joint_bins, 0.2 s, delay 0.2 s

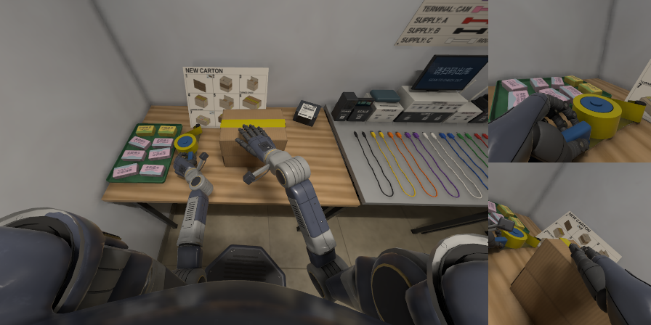R joints 8 8 -35 115 4 -61 1, 478 -1 938, 36 19 -91, 80 43 41, 29, tips 56 104 74, 27 143 97, 4 153 102, -18 145 97, -40 123 85. L joints 83 -11 -78 85 102 39 -54, 537 295 800, 76 8 -64, -14 -95 -28, 15, tips 27 -24 124, 28 -59 123, 5 -49 119, -11 -40 114, -18 -36 94. Torso joints 586. Base. Head 3 56. Camera 103 4 1435, 56 3 -83, 6 -100 0

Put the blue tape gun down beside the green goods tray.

128 128 128 128 128 128 128 78 128 128 128 128 128 128 128 128 128 128 128 128 128 128 128 129 128 127 128 128 128 128 62 128 131 128 129 125 128 128 125 128 128 125 128 126 126 130 128 128 128 128 128 128
